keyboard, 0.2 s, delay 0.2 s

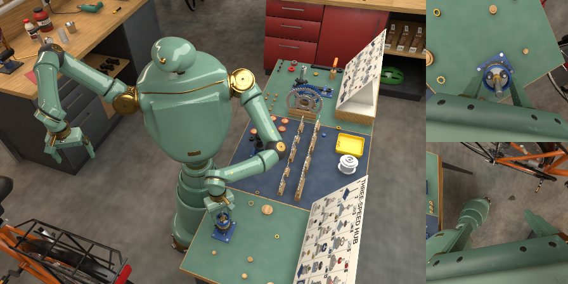R -565 874 773, 0 100 0, -99 0 -14, 110. L -51 1190 683, 8 98 -19, -92 0 -38, 54. Base. Camera 2143, -6 73 68, 100 8 0

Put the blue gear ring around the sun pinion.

L> r1 z11
